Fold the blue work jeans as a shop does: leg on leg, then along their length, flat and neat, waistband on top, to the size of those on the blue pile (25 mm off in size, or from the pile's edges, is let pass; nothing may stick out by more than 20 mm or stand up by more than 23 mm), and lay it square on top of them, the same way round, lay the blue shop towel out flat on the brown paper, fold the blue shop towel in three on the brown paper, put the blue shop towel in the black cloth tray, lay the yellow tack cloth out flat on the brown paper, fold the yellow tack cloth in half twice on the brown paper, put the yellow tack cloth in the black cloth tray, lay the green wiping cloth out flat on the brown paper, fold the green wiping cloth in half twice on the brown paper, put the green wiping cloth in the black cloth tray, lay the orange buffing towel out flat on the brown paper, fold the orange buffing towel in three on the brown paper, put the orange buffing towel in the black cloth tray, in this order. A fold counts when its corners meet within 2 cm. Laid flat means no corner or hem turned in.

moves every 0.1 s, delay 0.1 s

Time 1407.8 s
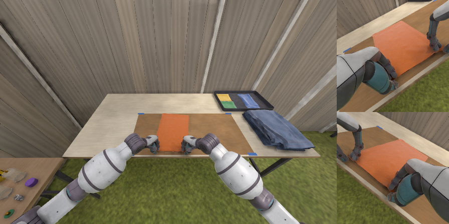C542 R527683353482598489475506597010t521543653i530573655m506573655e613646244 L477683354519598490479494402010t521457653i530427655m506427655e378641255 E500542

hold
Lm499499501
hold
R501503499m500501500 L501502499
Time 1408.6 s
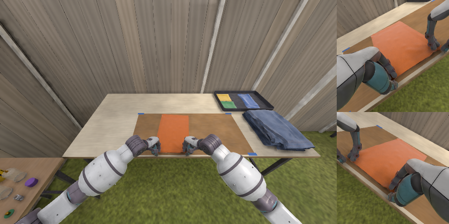C542 R530683352482598489475507597009t521543653i530573655m506572654e615646242 L480683351519598489479493402009t521457653i530427655m506427655e379642254 E500542

R508502500 L508503494
R509502500m500503502 L508502494
R509502500 L508502494
R508503500 L508502495m500498502
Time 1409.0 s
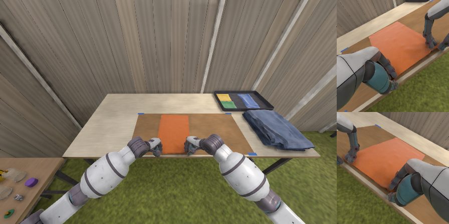C542 R533683352482598489475507597010t521543653i530573655m506572654e617644242 L483683349519598489479493402010t521457653i530427655m506427654e381643253 E500542

R505503500m499503501 L505502497
hold
hold
hold
R501494499m499503502 L501494500
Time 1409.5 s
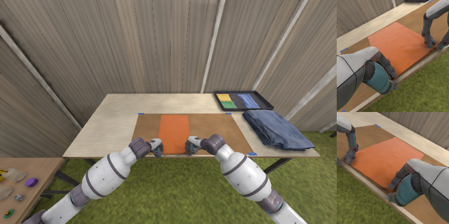C542 R534683352482598489475507597010t521543653i530573655m506573654e619644241 L484683348519598489479493402010t521457653i530427655m506427654e382644253 E500542

R501486500m499504502 L501486501
R500483503m500502501 L502482506
R498484505m501499499 L502484510m500501499
R497486508m501497499 L502486513
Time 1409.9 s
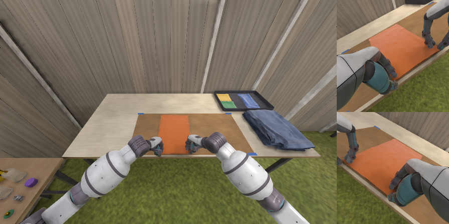C542 R534678352482598489476507597011t521543653i530573655m505576656e619643243 L484678349519598489479493402011t521457653i530427655m506425656e382644255 E500542

R497487509 L502486514
R497488510 L503487514m500501500
R497489509 L503489514
R498493506 L502494508
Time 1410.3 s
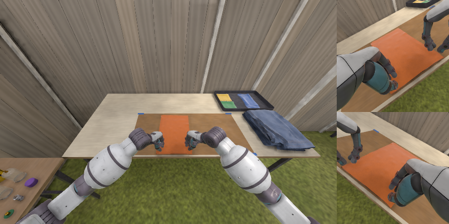C542 R533672356482598488476507597010t521543653i530573655m506573655e618642248 L486671355519598489479493402010t521457653i530427655m506426655e384643261 E500542

hold
hold
hold
hold
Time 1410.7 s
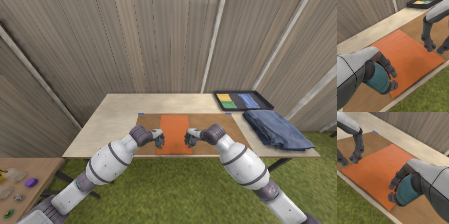C542 R532670358482598488476507597010t521543653i530573655m506573655e617642250 L486670357519598489479493402010t521457653i530427655m506427655e385643263 E500542

hold
R500501499
R500502499 L500501500
hold
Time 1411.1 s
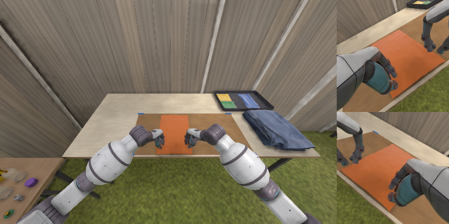C542 R532670358482598488476507597010t521543653i530573655m506573655e617642250 L486670357519598489479493402010t521457653i530427655m506427655e385643263 E500542

L500501499
R500500500
hold
hold
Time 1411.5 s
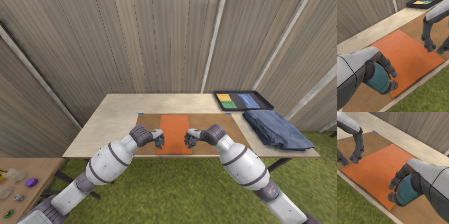C542 R532670358482598488476507597010t521543653i530573655m506573655e617642250 L486670357519598489479493402010t521457653i530427655m506427655e385643263 E500542

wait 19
R500508500 L500508501
R500517500500501501500 L500516502
R499521500 L500520502
R500519500 L500519502e500501496
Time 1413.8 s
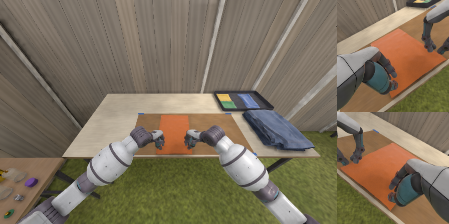C542 R532674357481597488476507597010t521543653i530573655m506573655e617643248 L486674357519598489479493402010t521457653i530427655m506427655e386643262 E500542

R500518500 L500519502
R500518500 L499518501
R500512499 L500511500
L500503500
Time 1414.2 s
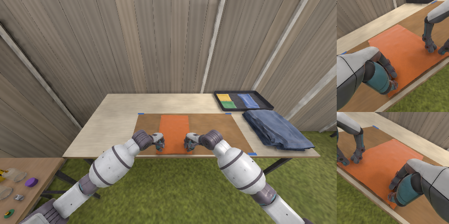C542 R532682358481597488476507597010t521543653i530573655m506573655e615645246 L486682358519598489479493402010t521457653i530427655m506427655e386644261 E500542

hold
Rm500501500 Lm500499500
L500501499
R500501496 L501501496
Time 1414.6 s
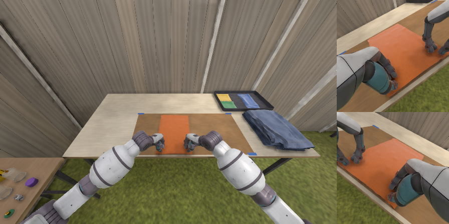C542 R532683358481598489476507597010t521543653i530573655m506572654e615645246 L486683358519598489479493402010t521457653i530427655m506427654e386644260 E500542

R501501491 L501500492
R502501489m499501501 L502500489
R502501489 L502500488
R502501489 L502501489
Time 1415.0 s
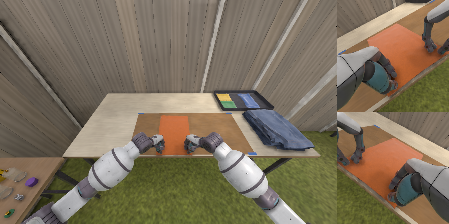C542 R533683354481598489476506597010t521543653i530573655m506573654e616645243 L487683354519598489479493402010t521457653i530427655m506427654e386645258 E500542

R503501490m500501501 L502501489
R502501490 L502500489
R502502489 L502500489
R502502489 L502501489
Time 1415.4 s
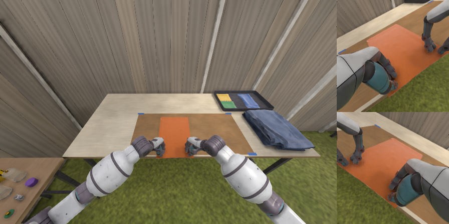C542 R533683350481598489476506597010t521543653i530573655m505574654e618644240 L487683349519598489479493402010t521457653i530427655m506427654e385645255 E500542

R502501489 L502501490
R501502493m500500501 L502500494
L501500498
hold
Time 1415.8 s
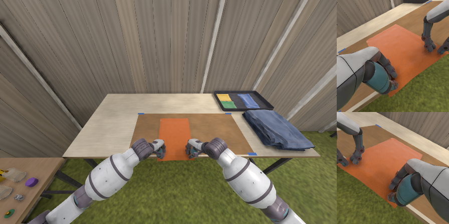C542 R534683347481598489476506597010t521543653i530573655m506573655e620643236 L488683346519598489479493402010t521457653i530427655m506427654e384646253 E500542

hold
hold
hold
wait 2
R501491497501500500500m501501501 L500490498502499499500
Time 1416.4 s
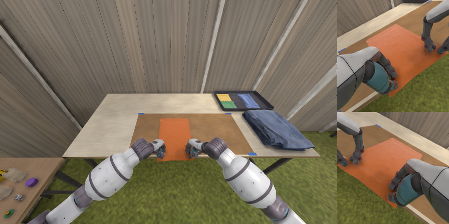C542 R534683347481598489476506597010t521543653i530573655m506573655e620643236 L488683346519598489479493402010t521457653i530427655m506427654e384646253 E500542

R501482494504501501500 L499480495504499499500
R502484491508502503500 L498483491509499498500
R503493488512502504500m500500499 L497494488512498496500
R503498486514502505500m499499499 L498499487514498495500e489500463
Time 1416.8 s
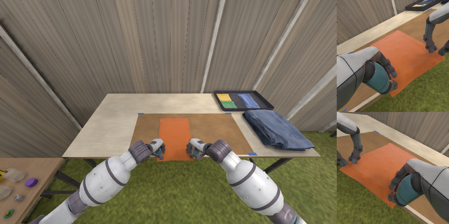C542 R535677344478598498478497598010t521543653i530573655m507574656e622642231 L487677344522598498481503402010t521457653i530427655m506427654e382645248 E500542

R503498487515502505500 L498498488515498496500
R504499488515503505500 L498499488515498496500
R504500489515503505500 L498501488515498495500
R503501488515502505500 L498501488515498495500
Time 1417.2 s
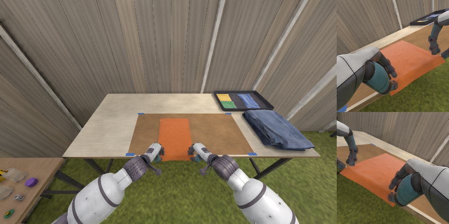C542 R536676340472594520483475595010t521543653i530573655m506573655e622641212 L487676340528594520485525404010t521457653i530427655m506427654e379646232 E500542

R503501488515502505500 L498501488515498496500
R503503488515503505500 L498503488516498496500
R502506488515503505500 L498506488516498495500
R502508488515503504500 L498508488515498495500
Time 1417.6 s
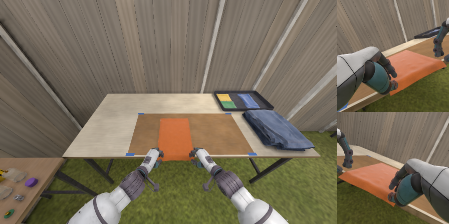C542 R537676336466585540488453588010t521543653i530573655m506573655e616641193 L486676336533585541490546412010t521457653i530427655m506427654e382647212 E500542

R502508489515503504500 L499508488515498496500
R502508489515503505500 L499508489516498496500
R502508489514503505500 L499508489515498496500e574506436
R502507490513503504500 L499509489513498496500
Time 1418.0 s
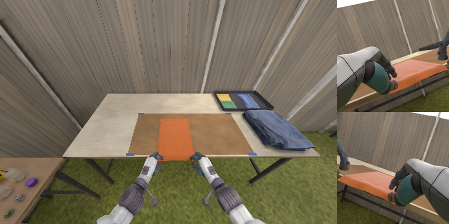C542 R538679332462571559495435576010t521543653i530573655m506573655e604642177 L485678332537571559495565424010t521457653i530427655m506427654e399650186 E500542

R501507491512502504500 L499508490512498496500
R501506494509502503500 L499507492509498497500
R501504497505501501500 L500505496505499499500
hold
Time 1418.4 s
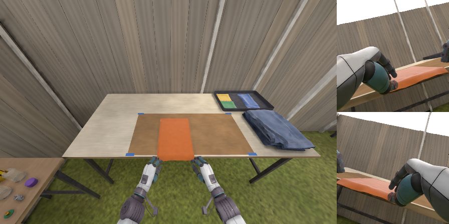C542 R538680329461560570501424565010t521543653i530573655m506573655e592643169 L484679328539560570500576435010t521457653i530427655m506427654e431650167 E500542

hold
L499501500
hold
hold
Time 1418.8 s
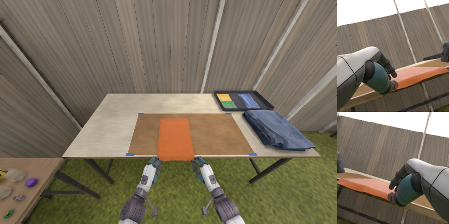C542 R538680328461559571500423564010t521543653i530573655m506573655e592643169 L485680328539559571500577436010t521457653i530427655m506427654e436649166 E500542

L500499499
R500500500
hold
hold
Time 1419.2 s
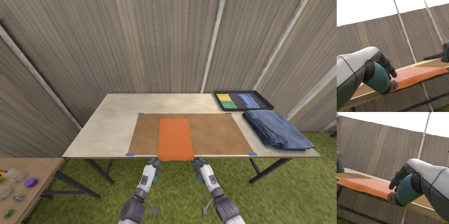C542 R538680328461559571500423564010t521543653i530573655m506573655e592643169 L484680328539559571500577436010t521457653i530427655m506427654e435649166 E500542

Lt500495500i500494500m500493499
Li499494500
Li499486503m501489503
Li500486502m501487504
Li500486502m500487504
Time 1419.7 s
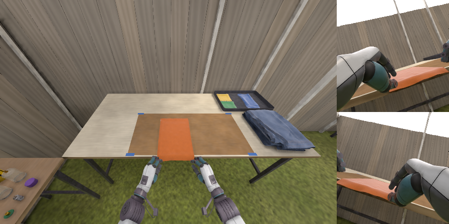C542 R538680328461559571500423564010t521543653i530573655m506573655e592643169 L484680328539559571500577436013t521453653i529420656m506419654e435649166 E500542

Li500486501m500486503
Li500486500m500486502
Li500486500m500486502
Li501486499m500486501
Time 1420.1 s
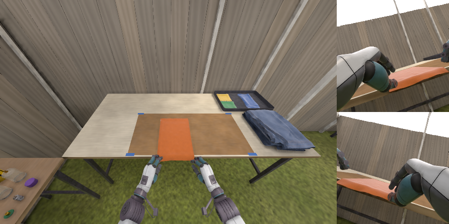C542 R538680328461559571500423564010t521543653i530573655m506573655e592643169 L484680328539559571500577436031t521452653i529401658m506402659e435649166 E500542

Li501486498m500486500
Li501486498m500486500
Li500486497m500487499
Rt500505500i500506500m500507499 Li500486497m500488498
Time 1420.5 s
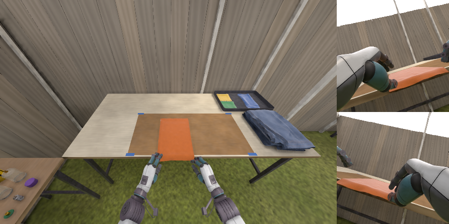C542 R538680328461559571500423564010t521543653i530573655m506573655e592643169 L484680328539559571500577436048t521452653i530384656m506384660e435649166 E500542

Rm501507499 Lt500499500i501486496m500490497
Ri499514502m501509501 Li501489497m500490497
Ri500514502m501513504 Li501491497m500490497
Ri500514502m500513504 Li500493497m500489496
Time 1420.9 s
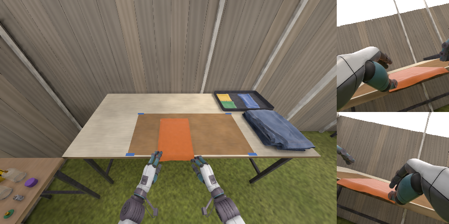C542 R538680328461559571500423564013t522547653i529580655m506580654e592643169 L484680328539559571500577436063t521452653i531366652m506370657e435649166 E500542

Ri500514501m500514503 Lm500490496
Ri500514500m500514502 Lt501499500
Ri500514500m500514502 Lt501499499
Ri501514499m500514501
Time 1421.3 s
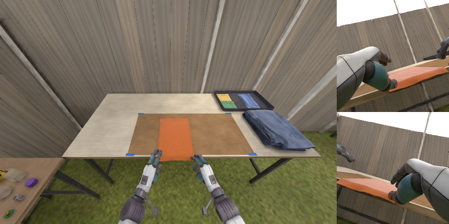C542 R538680328461559571500423564030t521548653i529599657m506597658e592643169 L484680328539559571500577436071t521451653i531361650m506358653e435649166 E500542

Ri501514498m500514500
Ri501514498m500514500 Lt500499500
Ri500514497m500514499 Lt500499500
Ri500514497m500514499
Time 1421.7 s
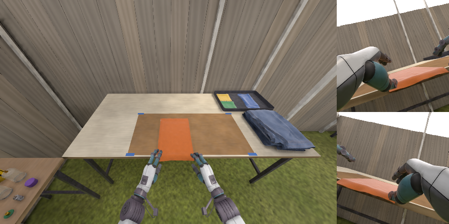C542 R538680328461559571500423564048t521548653i530617656m506615660e592643169 L484680328539559571500577436071t522450652i531361650m506357653e435649166 E500542

Ri500512497m500512498
Rt500501500m500511497
Ri501507498m500510497 Le493500501
Ri501507498m500510497 Le488500503
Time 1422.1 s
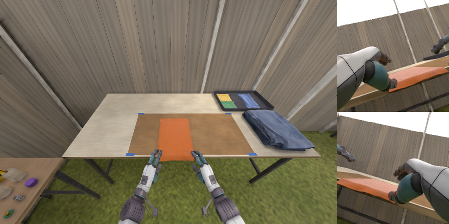C542 R538680328461559571500423564063t521548653i530632652m506631658e592643169 L484680328539559571500577436070t522450652i531361650m506357653e435649166 E500542

Ri501507497m500509496 Le488500503
Le490500502
Rt500501499 Le491500502
Le492500502
